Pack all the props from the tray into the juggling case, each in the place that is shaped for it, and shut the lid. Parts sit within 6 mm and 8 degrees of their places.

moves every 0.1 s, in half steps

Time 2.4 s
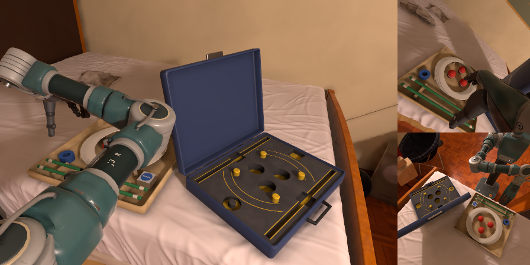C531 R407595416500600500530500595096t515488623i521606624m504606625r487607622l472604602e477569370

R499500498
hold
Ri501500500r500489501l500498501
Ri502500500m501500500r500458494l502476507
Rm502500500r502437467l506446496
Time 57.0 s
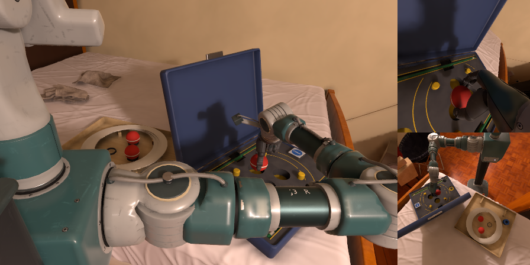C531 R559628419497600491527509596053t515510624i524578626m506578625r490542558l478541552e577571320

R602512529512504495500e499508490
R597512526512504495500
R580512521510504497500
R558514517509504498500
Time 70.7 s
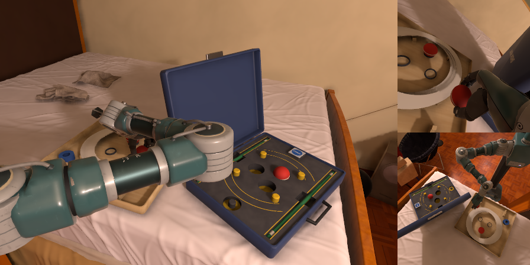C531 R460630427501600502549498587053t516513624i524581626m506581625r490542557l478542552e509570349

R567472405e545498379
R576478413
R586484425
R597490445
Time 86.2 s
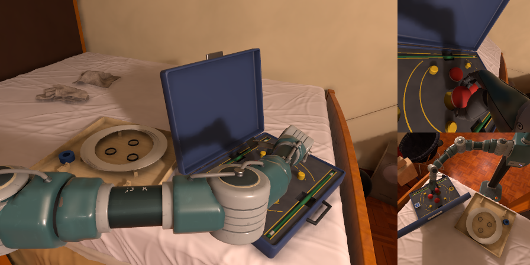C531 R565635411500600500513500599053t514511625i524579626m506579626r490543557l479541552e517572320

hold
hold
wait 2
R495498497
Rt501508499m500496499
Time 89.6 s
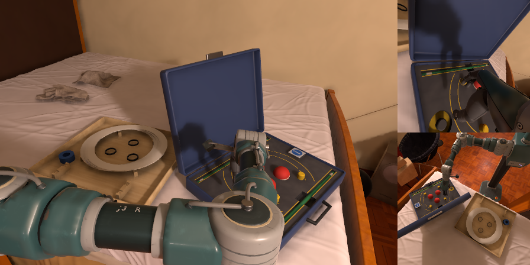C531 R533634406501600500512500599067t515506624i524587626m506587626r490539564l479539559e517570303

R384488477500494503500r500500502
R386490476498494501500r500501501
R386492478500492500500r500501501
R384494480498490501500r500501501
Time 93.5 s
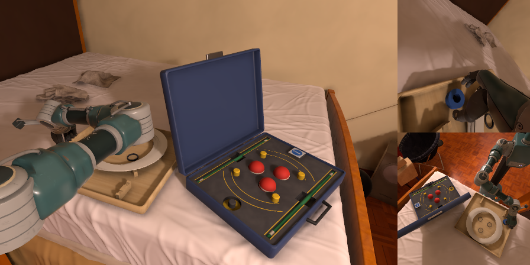C531 R379644450500600500465500594067t515506624i524587626m506587626r490540566l479539559e462580392

hold
R500500497
hold
hold
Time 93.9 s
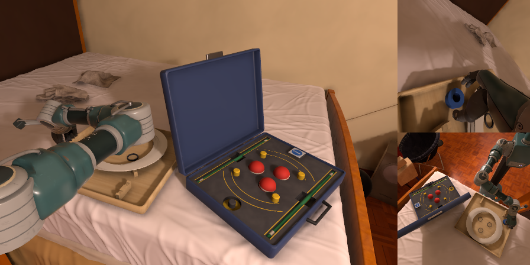C531 R379644450500600500465500594067t515506624i524587626m506587626r490540566l479539559e463580392

R499510498t500498500i500503499m500502499
R499524498
R497534497i500502500m500502500
R497532497
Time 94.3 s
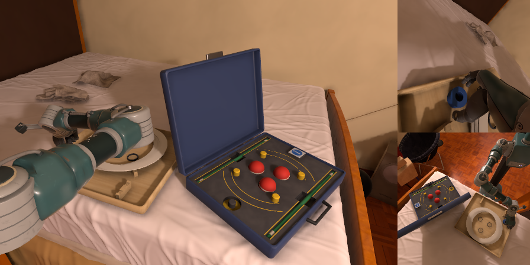C531 R379649450500600500465500594071t515504624i524590625m506590625r490540566l479539559e462582392

R499526498
R500518500
R499510498
hold
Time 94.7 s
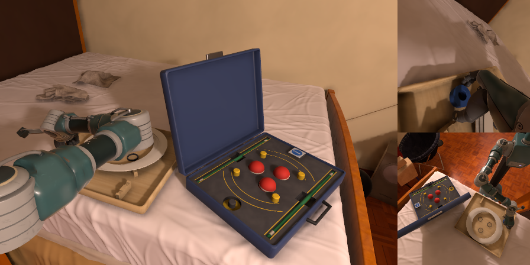C531 R379652450500600500465500594071t515504624i524590625m506590625r490540566l479539559e462585391

R499500498
hold
Rt500504500i500497500m500497500
Rt500506500i500495500m500495500
Ri500495500m500495500
Rt500505500i500495500m500495500
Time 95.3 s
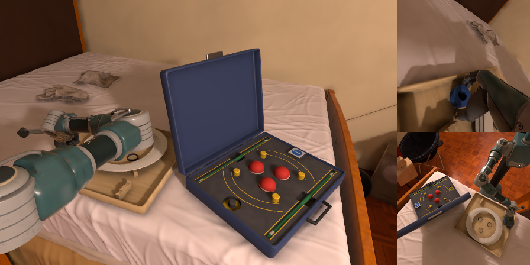C531 R379652450500600500465500594060t515509624i524585625m506585625r490540566l479539559e462585391

Rt500505500i500495500m500495500
Ri500495500m500495500
Rt500504500i500495500m500495500
Rt500504500i500495500m500495500
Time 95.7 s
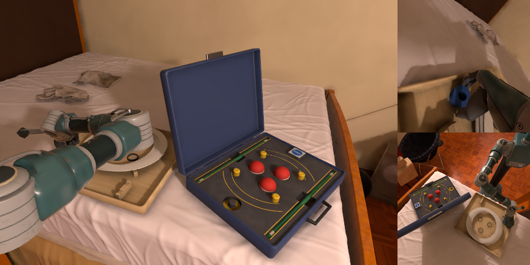C531 R379652450500600500465500594050t515514624i524579625m506579626r490540566l479539559e462585391

Rt500499500i499500500m500495500
Rt501502500i499499500m500499500
Rt501507500i499497500m500498499r500500498l500501499
Rt501511499i500495500m500497499r500500497l500500497
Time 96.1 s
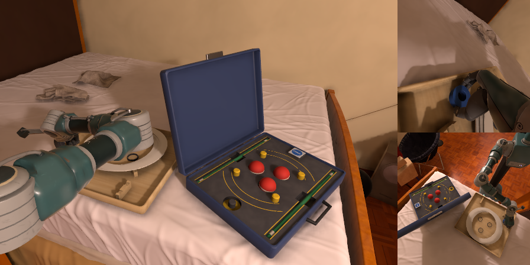C531 R379652450500600500465500594049t515514624i523578626m506578625r490540565l479539558e462585391

Rt500509499r500500497l501500497
R499496498t500510499i500494499m500495499r500500497l501500497
R497480497t500509499r500500497e500484503
R499460496r500500497l500500498e503472503
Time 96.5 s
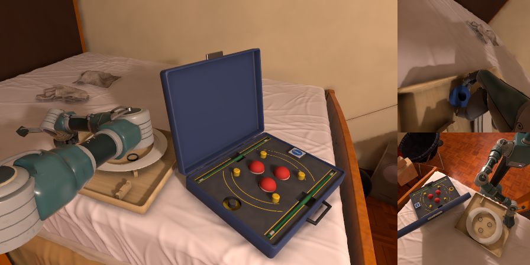C531 R379650450500600500465500594048t515515624i524578625m506577625r490540561l479539555e462584391

R508438488500498500500r500500497l500500498
R523426478500494500500
R548430457500492500500r500501497l500501498
R568440441500492500500
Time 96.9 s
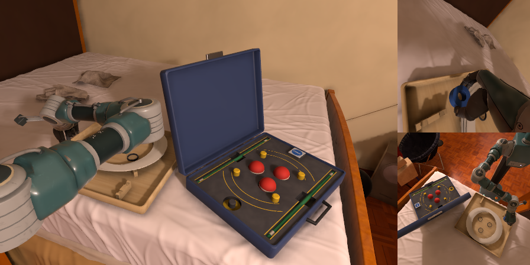C531 R386637444500600500461499592048t515514624i524578625m506577625r491540558l479540552e469576389

R579456429499492498500e593472449
R582466424499490498500r499501499l500501499e591476440
R585480421499492498500e594480429
R587488420499492498500e592486420
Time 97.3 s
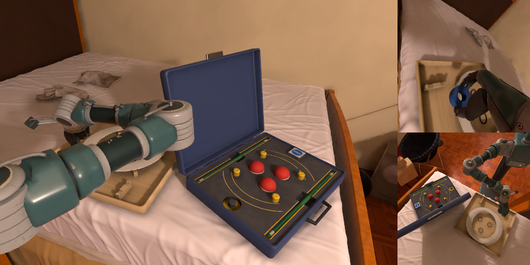C531 R403631429500600501456499590048t515514624i524578625m506577625r490541557l478541551e488571377

R588496421497492500500r500502499l500501499
R589498426498492501500
R593502430500494500500
R595500433499494498500
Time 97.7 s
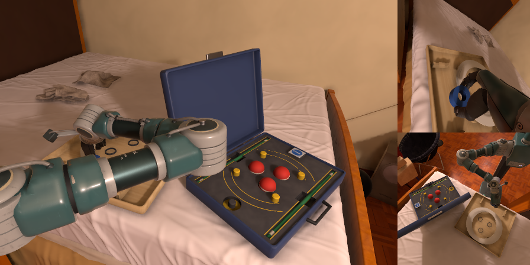C531 R422630414500600501452499588048t515514624i524578625m506577625r490543556l478542550e505571357

R599500438499492498500
R603498442499492498500
R605500448500492500500
R604500452498494501500
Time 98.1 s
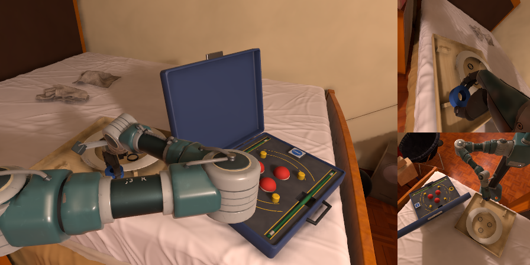C531 R444630403500600501447499585048t515514624i524578625m506577625r490543556l478542550e516571330

R605500457497494500500
R604498462499492498500
R608498467500492500500
R612498472500492500500
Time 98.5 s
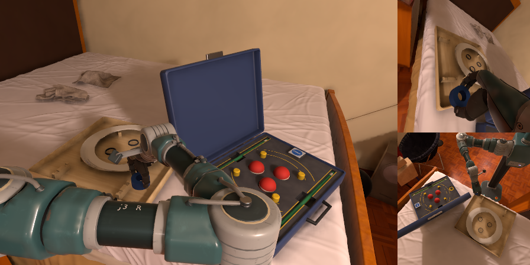C531 R466630395499600500443499582048t515514624i524578625m506577625r490543556l478542550e517571306

R614498475499492498500
R615500479500492497500
R618500488500492497500
R620500494500494500500t502510499m500496499
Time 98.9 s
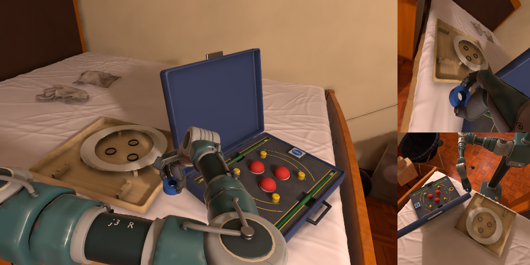C531 R487630392500600500440500580048t515514624i524578625m506577625r490543556l478542550e515571294

R617500496500494500500
R614502496499492498500
R611504496499492498500
R610508494499492498500
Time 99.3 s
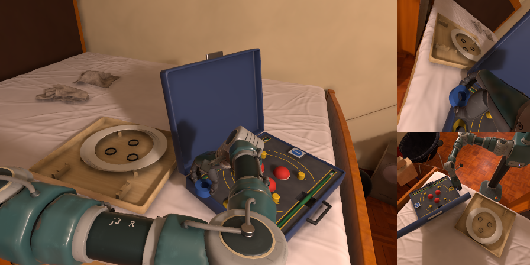C531 R514631391499600500435500576048t516514624i524578625m506577625r490543556l478542550e516571295

R604514494500494497500
R596520496502494499500
R568526498
R541532497499498498500
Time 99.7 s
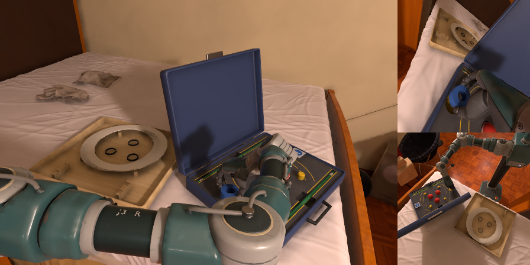C531 R531636390499600501433499574048t516514624i524578625m506577625r490543556l478542550e517571302

R516530497
R504524499
R497514500
Rt500510499
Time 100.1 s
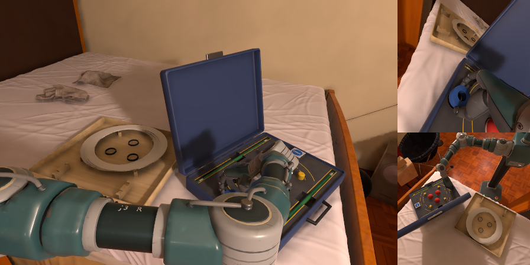C531 R533640390500600500433500574048t516514624i524578625m506577625r490543556l478542550e517571304

hold
hold
hold
Re500510497
hold
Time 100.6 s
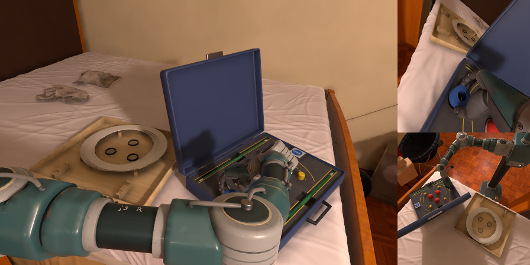C531 R532640390500600500433500574048t515514624i524578625m506577625r490543556l478542550e517571304

R497498497
R499500498
R499506498
R500510500498500501500
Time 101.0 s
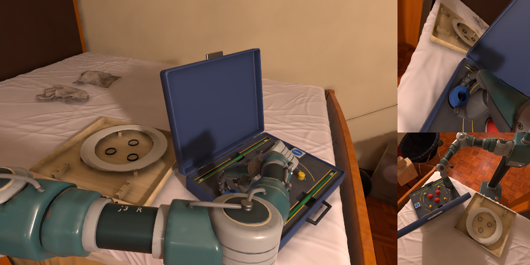C531 R533641390500600500433500574048t515514624i524578625m506577625r490543556l478542550e517572304

R500514500
R500512500
R502506499
R502502499
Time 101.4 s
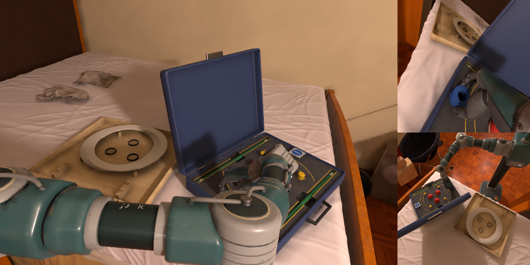C531 R533643391499600499433500574048t515514624i524578625m506577625r490543556l478542550e517572306

R499502498
R497504497
hold
R497500497
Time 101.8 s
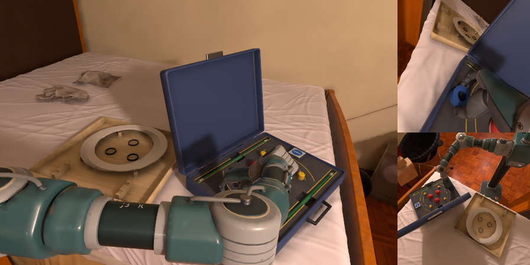C531 R533644390499600499433500574048t515514624i524578625m506577625r490543556l478542550e517572306

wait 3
R497496497t500507500i499496500m500497500
R497494497t500502500i500499500m500499500
R497492497t500499500i500501500m500501500
R499488498t500499500i500501500
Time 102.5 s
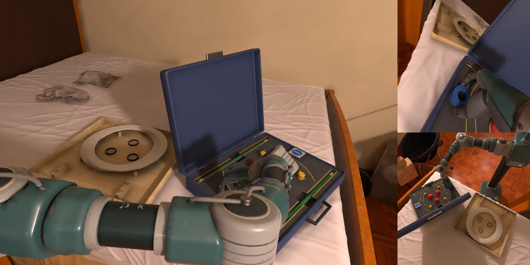C531 R533644390499600499433500574050t515514625i524579626m506578626r490543556l478542550e517572306

R497478500t500498500i500502500m500502500
R497466500t500497500i500502500m500502500
R496456498t500495500i500505500m500506500r500499501l500499501
R496456498i500505500m500506500r500499502l501497503
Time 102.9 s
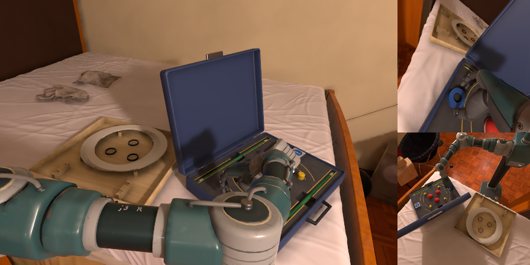C531 R533638390499600499433500574056t515510625i524582626m506581626r490543556l478542551e517571304

R496470498r500498506l500499504
Rr500499504l500499503
Rl501499505
Rr500498503l501499504
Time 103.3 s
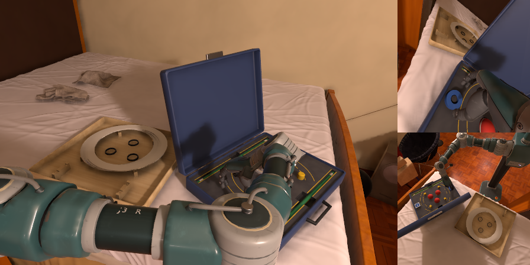C531 R533634390499600499433500574063t515508625i524585626m506586626r490541561l478539556e517571303

Rr500498503l501500504
Rr500499503l500500502
hold
Rr500501501
Rr500501501
Rr500501501
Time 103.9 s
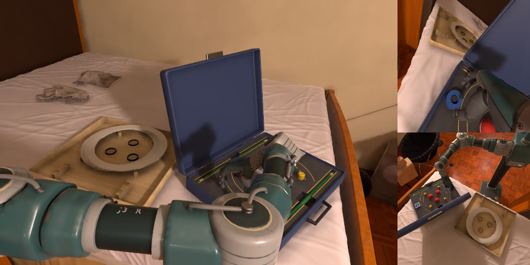C531 R533634390499600499433500574063t515508625i524585626m506586626r490540566l478539559e517571303

hold
Rr500500501
R493492498499504498500t500505500i500495500m500494500
R486482499496510501500t500510500i500489500m500489500
R469472503493520504500t500511500i500488500m500488500
R447472508490528506500t500510500i500488500m500488500
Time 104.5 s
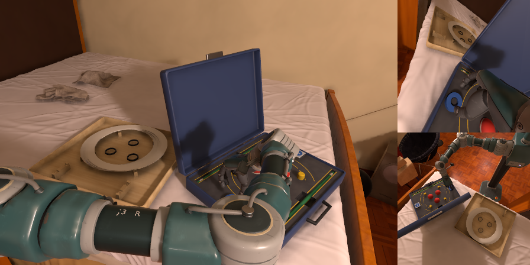C531 R530632391498600496438502578044t515516625i524575626m506576626r490540566l478539559e517571302

R428476511487534506500t500510500i500494500m500494500
R418480511487536506500t500500499i499498499m500498499
R412484513487538506500t500505499i499495499m500496499r500500498l500500499
R409490516487538506500t500500499i500499500m500499500r499500500l501500500
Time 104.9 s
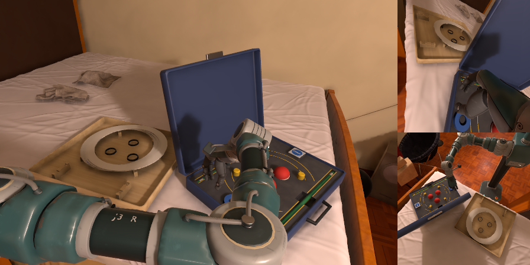C531 R515628393492599488459508591031t515522624i523568625m506569625r490540566l478539559e516570298

R405496517485538507500t500505500i500499500m500498500r500500499
R402498517485538507500t501508499i500497500m500497499r500500497l501501498
R403498516485540507500l501500497
R402498517487540506500t500498500i500501500m500501500r500500502l500500501
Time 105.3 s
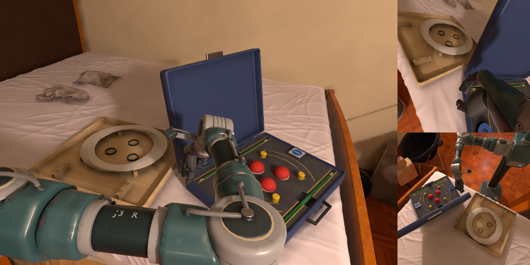C531 R495627396484597481484516597019t516530623i523565625m506565624r490540563l479539557e517569301

R403498521487538506500t499495501m500503501r500500502l500500502
R406500524487538506500r500500502l500500502
R411502528485538507500r500500501l500500501
R411502530485538507500
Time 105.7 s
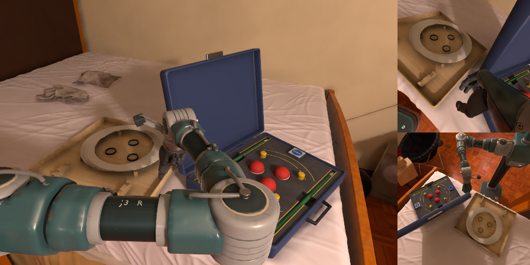C531 R476627401474594477509526596027t515526624i523568625m506568625r490540566l479539559e517571312

R412500535485538507500
R415500535487538506500
R418500540487540506500
R422500544487540506500e480496595
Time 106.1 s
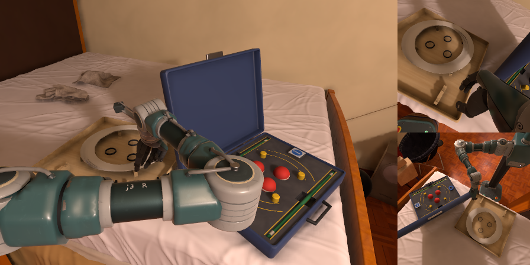C531 R459628409464590476532536588027t515525624i523568625m506568625r490540566l479539560e516574330

R423500551487538506500e473490598
R426498554487538506500
R427500556485538507500
R428500557485538507500
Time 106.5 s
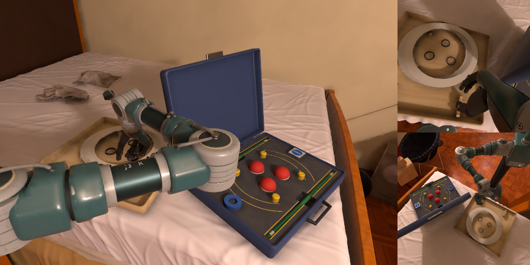C531 R444627421454586479552546572027t515525624i523568625m506568625r490540566l479539560e509573350

R429502562487538506500
R432502565487538506500
R434502568487538506500e436498582
R436502569487538506500
